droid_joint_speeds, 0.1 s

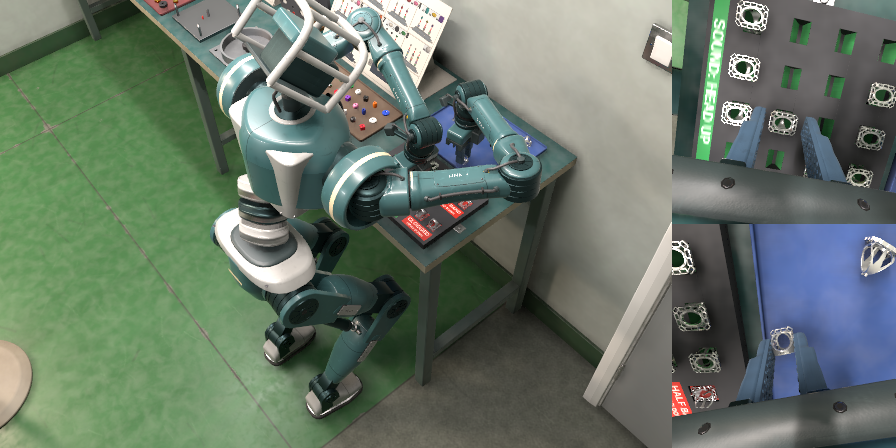R joints 94 39 -97 107 -88 84 -33, 433 -139 38, -1 1 -100, 98 19 -1, 20. L joints 110 -19 -104 92 -66 85 13, 261 -107 51, -2 29 -96, 100 -2 -3, 36. Torso joints 263. Base. Camera -522 -972 1343, 34 52 -78, 79 -61 -7

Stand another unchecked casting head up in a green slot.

[0.01, 0.26, 0.35, -0.16, 0.60, -0.07, 0.29, 0.86, 0.30, 0.87, 0.28, 0.87, -0.40, -0.58, 0.39, 0.67, -0.001, 0.000, 0.000, 0.00]
